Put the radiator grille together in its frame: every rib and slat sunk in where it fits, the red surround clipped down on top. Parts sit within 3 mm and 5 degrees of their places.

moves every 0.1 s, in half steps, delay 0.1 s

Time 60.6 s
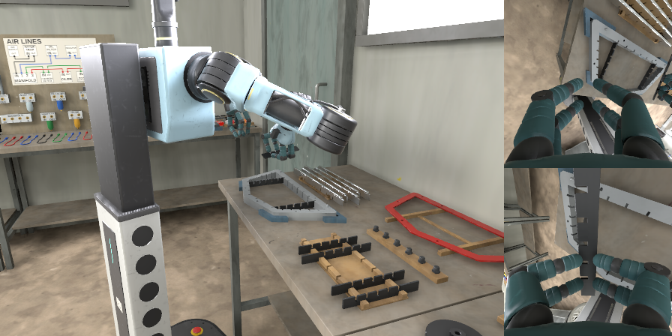C516 R518578552468585541554552433011t519486608i519514608m481514608r481486608e545537453 L489566603522593471558464426013t519514631i519486631m481486631r481515631e403522620

R473500518522502518500e491514487 L599478429469498474500
R481500512517502514500 L595480430471498475500e562526490
R490500506 L586488434475500477500
L574500442479498483500
L555514451486498488500
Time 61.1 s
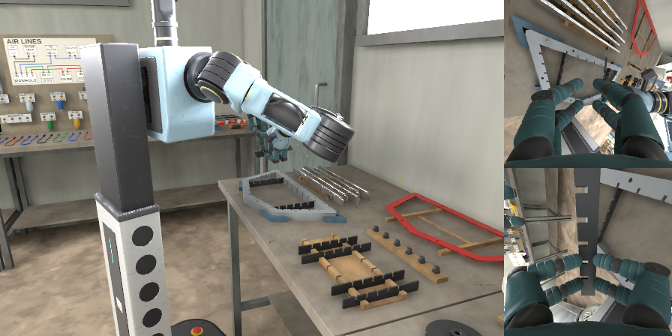C516 R512577557457571555544570444011t519486608i519514608m481514608r481486608e543540450 L515561585539577449547436440013t519514631i519486631m481486631r481515631e417528618

L538524460492498492500
L526530467
L519530472
L511520482
hold
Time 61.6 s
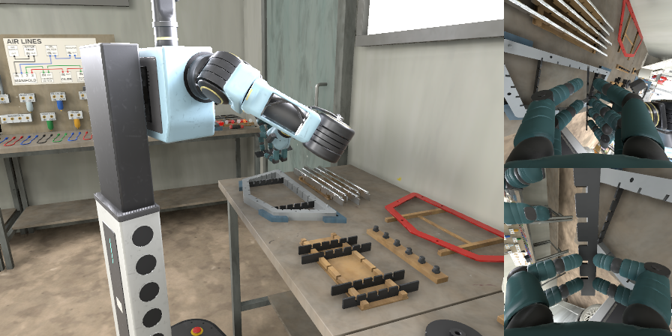C516 R512577557457571556544571444011t519486608i519514608m481514608r481486608e543541450 L524566576543571444544429445013t519514631i519486631m481486631r481515631e424534615

hold
hold
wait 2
R496498499
hold
hold
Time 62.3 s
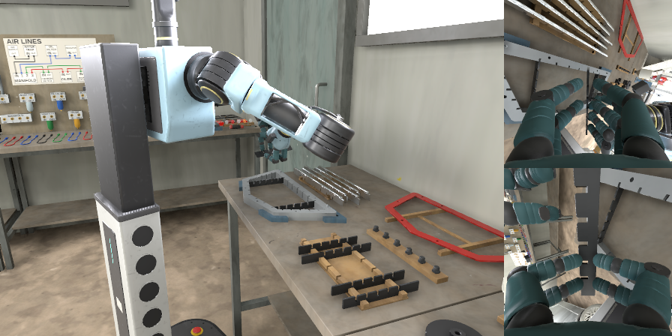C516 R512577557457571556544571444011t519486608i519514608m481514608r481486608e543541450 L525567575544571444544429445013t519514631i519486631m481486631r481515631e425534614

hold
L495504488
R498500500 L493510480500502498500
L494516474
L499516477499502498500
L503516480
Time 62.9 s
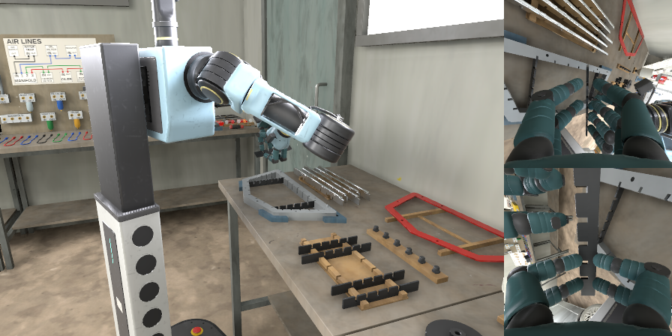C516 R512577557457571556544571444011t519486608i519514608m481514608r481486608e543541450 L524568573544570444543429444013t519514631i519486631m481486631r481515631e425535614

L506516483
L508516485
L507512487
L504508493
hold
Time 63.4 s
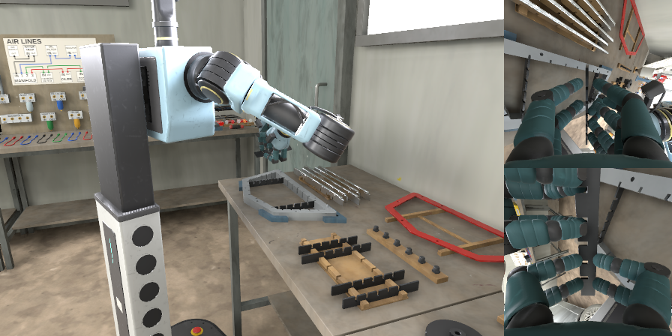C516 R512577557457571556544571444011t519486608i519514608m481514608r481486608e543541450 L526573569544570443542428445013t519514631i519486631m481486631r481515631e426537613

hold
hold
Lt500495500i500506500m500506500r500494500
hold
Lt500495500i500506500m500506500r500494500
Lt500495500i500506500m500506500r500494500
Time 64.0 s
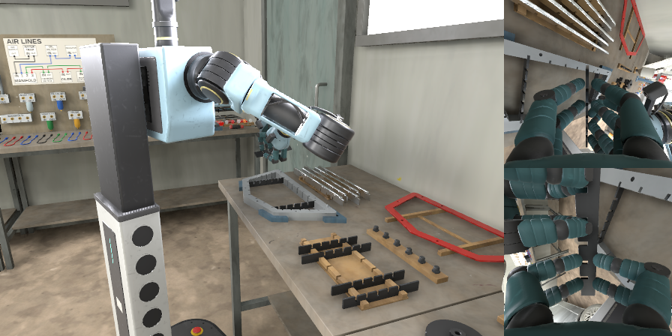C516 R512577557457571556544571444011t519486608i519514608m481514608r481486608e543541450 L526573569544570443542428445006t519511631i519489631m481489631r481511631e427537613

Lt500495500i500501500m500501500r500495500
Lt500496497i500508496m500508496r500492496
Lt500488493i500521488m500521488r500481489
Lt500482488i500531479m500531479r500472480
Lt500481488i500532478m500532478r500470479
Ri500496498m500493495 Lt500482489i500531479m500531479
Rt500502499i500497499m500495497r500506496 Lt500482490r500471480
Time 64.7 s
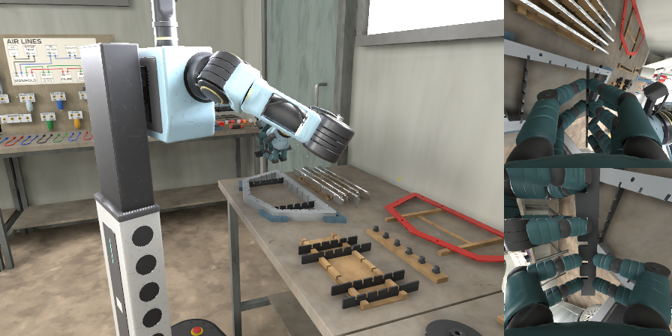C516 R512577557457571556544571444011t519486608i519514608m481514608r481486608e543541450 L526573569544570443543428445000t519506630i519493631m481492631r481506631e427537613

Rt500501500i500499500m500498499r500502499
Rt500499500i500501500m500501500r500499500
Rt500497500i500504500m500503500r500497500
Rt500494500i500506500m500506500r500494500
Rt500488503i500512503m500512503r500488503
hold
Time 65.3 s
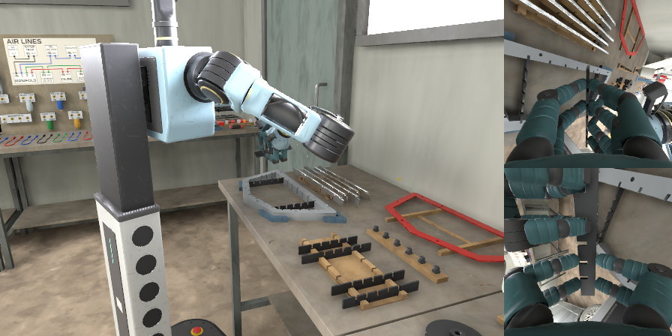C516 R512577557457571556544570444018t519483608i519517608m481516608r481483608e543541450 L526573569544570443542428445000t519506629i519493631m481492631r481506631e427537613

Rt500494502
hold
Rm500502500
R499496496
R507484487
R516470475
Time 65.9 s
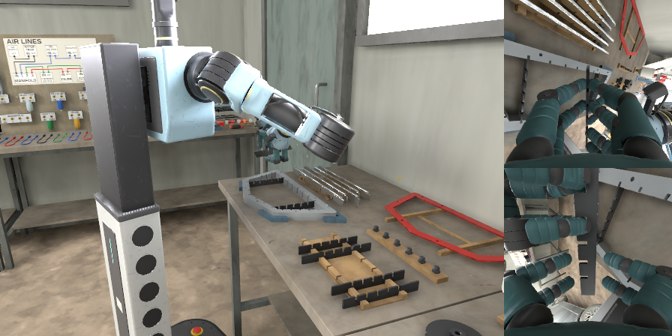C516 R512577557457571556544571444037t519473611i519526611m481527611r481474611e543541450 L526573569544570443542428445000t519506629i519493631m481492631r481506631e427537613

R524460467
R528458459499500498500
R539466448491504494500
R549478434484508490500 L499500498502500500500
R563490418477512484500 L499504498507504506500
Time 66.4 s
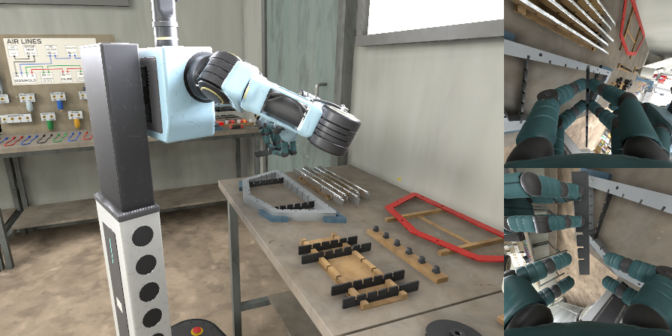C516 R519569548460574554545568441037t519473611i519526611m481527611r481473611e544535443 L526573569544570443542428445000t519506629i519493631m481492631r481506631e427537613

R570500408470514480500 L497510497514508512500
R575506401466516479500 L497516497521512515500
R577508401462518479500 L499520498527514517500
R580508400462520479500 L499522498530516520500
R580510400460520480500 L499522498532514520500
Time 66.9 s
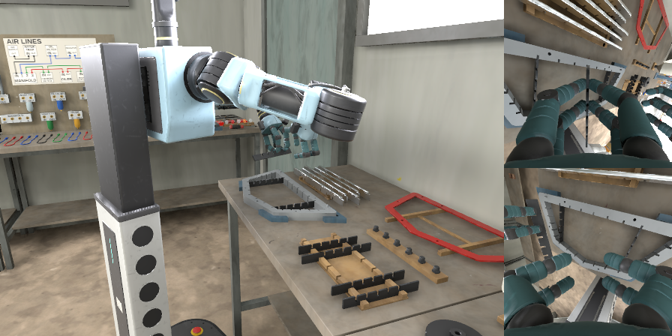C516 R536570526478589539545545422037t519473611i519526611m481527611r481473611e543524430 L526577568532581451544441432000t519506629i519493631m481492631r481506631e432535612

R580510400460518480500 L497522497533514518500
R577510401459518482500 L495522497533516516500
R574508407461518482500 L497522497531516516500
R566508415464516485500 L497522497531516516500
R554506431470514489500 L497522497534514514500t500483491r500471479
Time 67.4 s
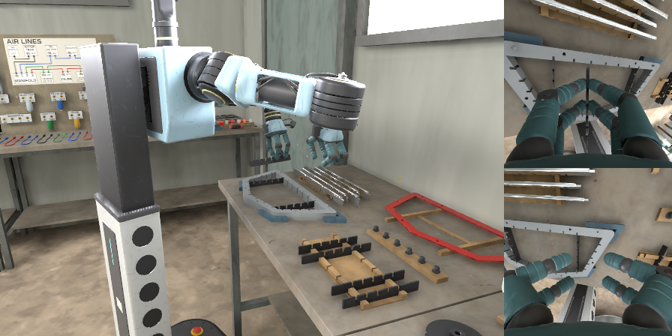C516 R555572504495599513536514408037t519473611i519526611m481527611r481473611e540518422 L526583568515594470541466415000t519506629i519493631m481492631r481506631e443531609

R539504450477510492500 L497522497534514514500
R521502472487506495500 L495524497534514512500
R507500487493502496500 L495526497530514511500
L494536499525512508500
L496544499517508506500
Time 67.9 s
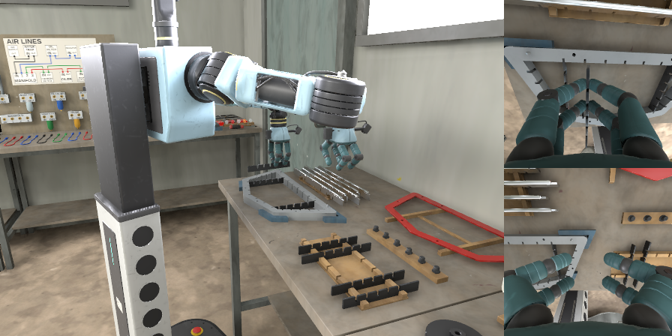C516 R562573495500600500531500405037t519473611i519526611m481527611r481473611e540517421 L525589568502600493533493406000t519506630i519493631m481492631r481506630e453528603

L496548499512504503500
L498542500
L498528500
hold
hold
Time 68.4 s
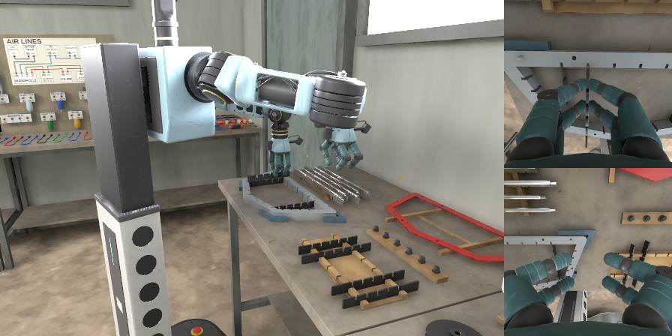C516 R562573495500600500531500405037t519473611i519526611m481527611r481473611e540517422 L525598568500600500531500405000t519506630i519493631m481492631r481506630e456530599

hold
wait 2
L496498501
L495498503
hold
hold
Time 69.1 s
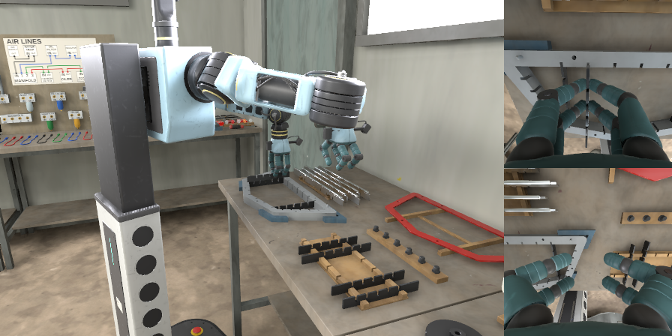C516 R562573495500600500531500405037t519473611i519526611m481527611r481473611e540517422 L525598568500600500531500405000t519506630i519493631m481492631r481506630e456530599

Lm500532478
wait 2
Rt500498502i500502502m500502502r500498502
Rt500489511i500511511m500510511r500489511
Rt500477519i500525519m500524519r500475519
Rt500469516i500533517m500533517r500467517
Rt500476508i500527509m500528509r500473509
Rt500487502
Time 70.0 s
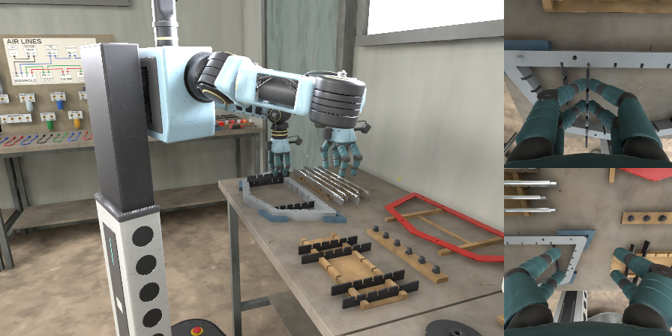C516 R562573495500600500531500405083t519450629i519549629m481548629r481451629e540517422 L525598568500600500531500405000t519506630i519493631m481492631r481506630e456530599

Rt500493500i500508500m500508500r500492500
hold
hold
L500506500503500497500
L500512498505500495500
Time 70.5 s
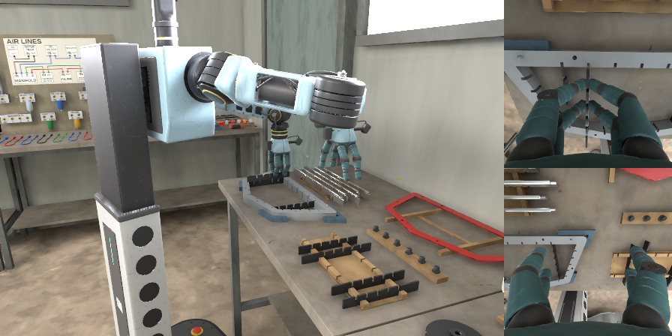C516 R562573495500600500531500405112t519434631i519566631m481566631r481434631e540517422 L525598568500600500531500405000t519506630i519493631m481492631r481506630e456530599

L500516498505498495500
L499514498
L494510499t500484492
L492508498500500500500
L494510501499500504500
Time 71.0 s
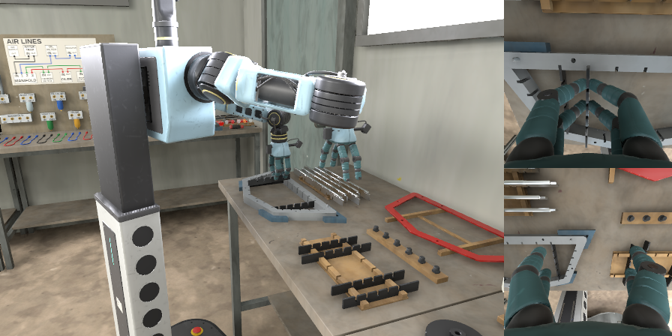C516 R562573495500600500531500405112t519434631i519566631m481566631r481433631e540517422 L525601568502600503532502405000t519507630i519493631m481492631r481506630e456532599

L498512501498500508500
L498510500
hold
hold
hold
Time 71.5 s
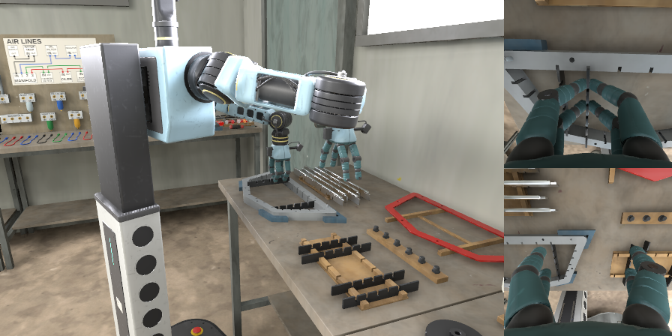C516 R562573495500600500531500405112t519434631i519566631m481566631r481433631e540517422 L525604568499600502532502405000t519507630i519493631m481492631r481506630e457532597

L498506500
L498514500
L500520502
L500520502
hold
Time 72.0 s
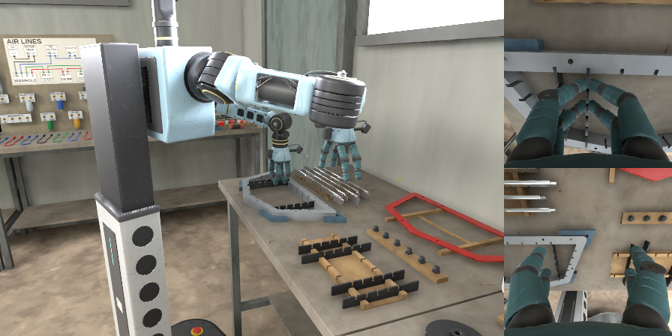C516 R562573495500600500531500405112t519434631i519566631m481566631r481433631e540517421 L525606568499600502532503405000t519507630i519493631m481492631r481506630e457533597

L498506500
hold
hold
Rt500506500i500494500m500494500r500506500 Lt500487494i500524486m500525485r500477486
Rt500512500i500488500m500488500r500512500 Lt500496498i500509496m500509496r500492496
Rt500512500i500488500m500488500r500511500 Lt500501500i500499500m500499500r500501500
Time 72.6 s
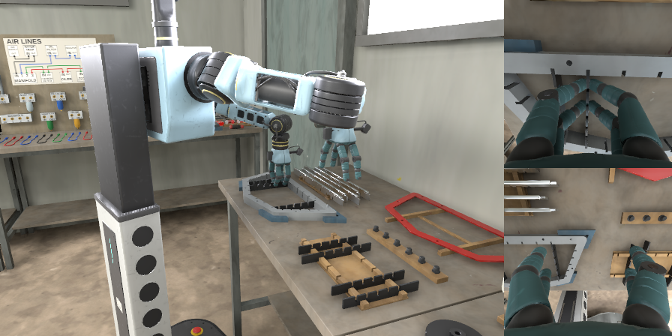C516 R562573495500600500531500405112t519436631i519565631m481565631r481435631e540517422 L525608568499600502532503405000t519507630i519493631m481492631r481506630e457534596

Rt500511500i500489500m500489500r500511500 Lt500503500i500497500m500497500r500503500
Rt500511500i500489500m500489500r500511500 Lt500505500i500495500m500495500r500504500
Rt500511500i500489500m500489500r500511500
Rt500511500i500489500m500489500r500510500 Lt500502500r500504500
Rt500511500i500489500m500489500r500510500 Lt500501500i500498500m500498500
